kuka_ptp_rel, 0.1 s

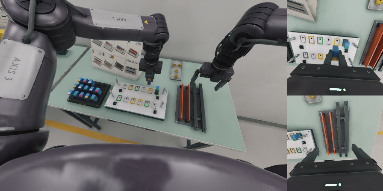R joints 137 48 -136 109 -72 25 152, 463 -276 202, 0 0 -100, -17 -99 0, 110. L joints 112 3 -117 76 -71 27 153, 528 -4 158, 0 1 -100, -16 -99 -1, 19. Torso joints 756. Base. Camera 126 2 603, 54 4 -84, 7 -100 0

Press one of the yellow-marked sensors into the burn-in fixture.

R: PTP_REL {A1 0.02, A2 0.00, A3 0.02, A4 0.06, A5 -0.01, A6 -0.01, A7 0.06}
L: PTP_REL {A1 -1.76, A2 -0.67, A3 -0.38, A4 -0.73, A5 0.87, A6 -1.27, A7 0.26}
L: GRIP(0.0)
